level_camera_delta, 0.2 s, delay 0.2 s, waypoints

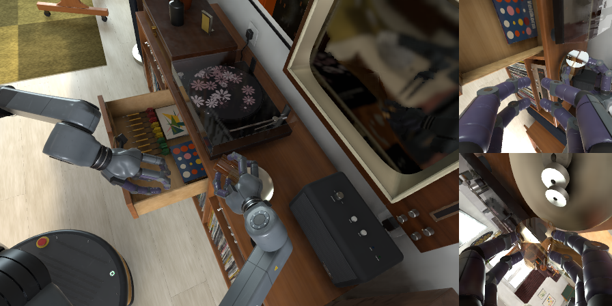R 101 716 397, -24 49 83, -46 70 -55, 57, tips 22 -37 174, 22 39 175, -22 35 175, -22 -34 175. L -106 710 340, 68 73 8, 73 -68 9, 18, tips 22 19 176, 22 -18 175, -22 -18 175, -22 18 176. Camera 965, 11 84 54, 99 -14 0

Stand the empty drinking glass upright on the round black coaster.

R493495494502490484486t500531489i500453482m500456482r500542483 L500500500501500500499t500500500i500499500m500499500r500500500
